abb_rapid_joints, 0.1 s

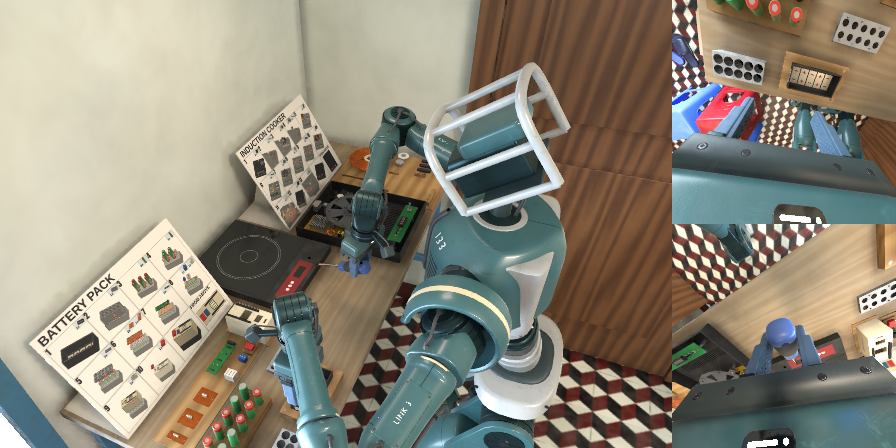R joints 101 21 -96 123 -89 86 -63, 333 -34 962, 12 -4 -99, 28 96 0, 32. L joints 63 81 -54 134 -86 99 52, 312 312 970, 0 -1 -100, 1 -100 1, 80. Torso joints 372. Base. Camera -23 805 1856, 34 -69 -64, -91 -41 -4
T_ROB_R: MoveAbsJ [101.4,21.3,-96.1,122.6,-88.7,86.1,-62.9], vmax, fine, tool0;
T_ROB_R: g_MoveTo 32.3;
T_ROB_L: MoveAbsJ [62.7,81.1,-54.0,133.6,-86.5,99.0,51.9], vmax, fine, tool0;
T_ROB_L: g_MoveTo 80.0;
Set_torso [372.2];
Set_base [0.0,0.0,0.0];

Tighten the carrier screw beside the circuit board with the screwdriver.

T_ROB_R: MoveAbsJ [101.4,29.3,-92.4,119.1,-78.9,88.0,-67.2], vmax, fine, tool0;
T_ROB_R: g_MoveTo 0.1;
T_ROB_L: MoveAbsJ [62.8,81.0,-54.0,133.6,-86.5,99.1,52.0], vmax, fine, tool0;
